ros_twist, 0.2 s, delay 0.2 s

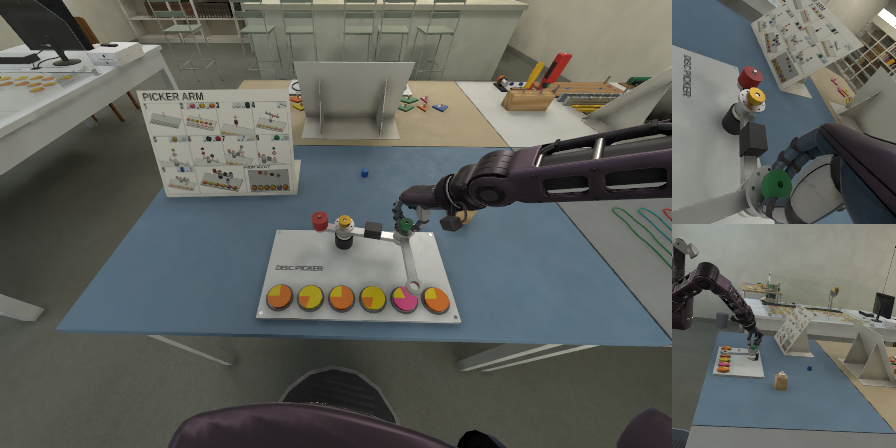R 467 -82 126, 0 0 -100, 61 79 0, 22, tips 12 21 105, 20 56 105, 5 56 105, -8 33 48, -18 34 43. Base. Camera 125 13 512, 62 12 -78, 19 -98 0

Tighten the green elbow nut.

twist: {linear: {x: 0.001, y: -0.002, z: -0.001}, angular: {x: 0.01, y: -0.03, z: -1.26}}
gripper: {position: 0.007}
thumb: {thumb_x: 0.004, thumb_y: 0.021, thumb_z: -0.010}
index: {index_x: 0.000, index_y: -0.006, index_z: -0.004}
middle: {middle_x: 0.001, middle_y: -0.010, middle_z: -0.005}
ring: {ring_x: 0.000, ring_y: 0.000, ring_z: 0.000}
little: {little_x: 0.000, little_y: 0.000, little_z: 0.000}
cmd_vel: {linear: {x: 0.000, y: 0.000}, angular: {z: 0.00}}
